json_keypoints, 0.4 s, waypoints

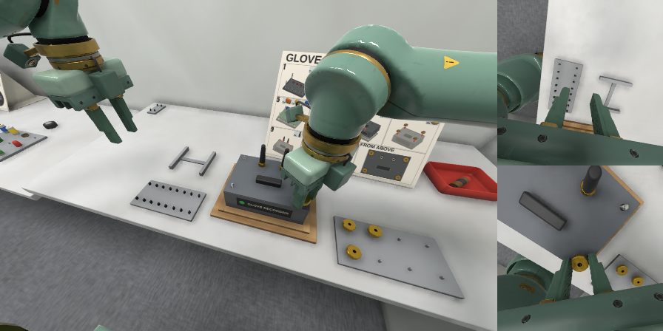R 444 -32 914, 0 0 -100, 76 -65 0, 26. L 449 352 992, 0 0 -100, 100 0 0, 32. Base. Camera 237 22 1183, 68 19 -70, 27 -96 0
{"right": {"points": [444.3, -31.8, 1034.0, 426.6, -17.6, 913.9, 461.4, -47.1, 914.0]}, "left": {"points": [449.1, 352.6, 1111.9, 475.0, 352.4, 991.8, 422.7, 352.3, 992.0]}, "base": [0.0, 0.0, 0.000]}

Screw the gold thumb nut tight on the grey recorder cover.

{"right": {"points": [444.7, -31.1, 1033.7, 429.4, -18.8, 913.7, 459.6, -44.4, 913.7]}, "left": {"points": [449.1, 352.3, 1112.3, 474.7, 351.7, 992.2, 422.5, 352.1, 992.4]}, "base": [-0.1, 0.2, 0.000]}
